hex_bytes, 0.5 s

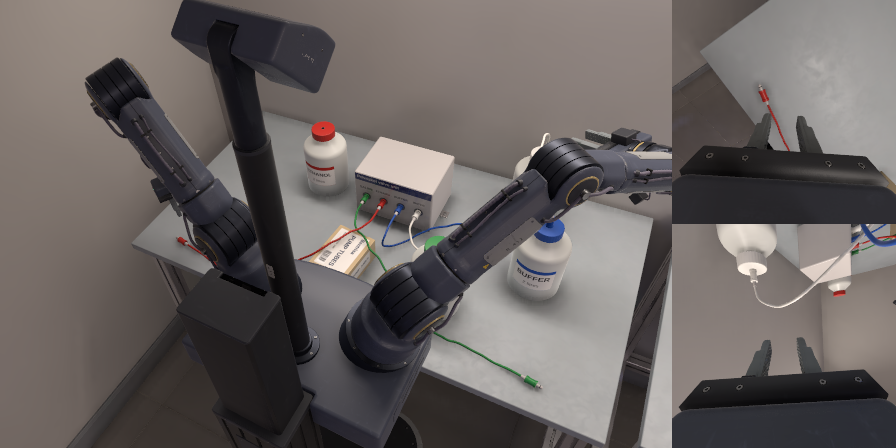R 485 803 961, -51 27 81, -85 0 -53, 36. L -480 1046 1057, 1 100 6, 89 -4 46, 36. Base. Camera 1176, -5 73 68, 100 7 0

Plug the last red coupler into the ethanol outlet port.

78B972795800800800AC789C6B0B168857DA4FBACE800800800
